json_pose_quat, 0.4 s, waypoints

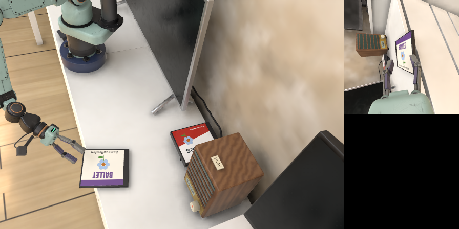R 397 232 52, 2 91 -42, 38 -39 -84, 42. Camera 722 574 850, -59 -15 -80, -39 92 12
{"arm": {"position": [0.397, 0.232, 0.052], "rotation": [0.529, -0.826, -0.159, -0.112], "gripper": 0.042}}

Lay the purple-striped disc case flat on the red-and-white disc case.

{"arm": {"position": [0.403, 0.208, 0.037], "rotation": [0.641, -0.762, -0.095, -0.013]}}
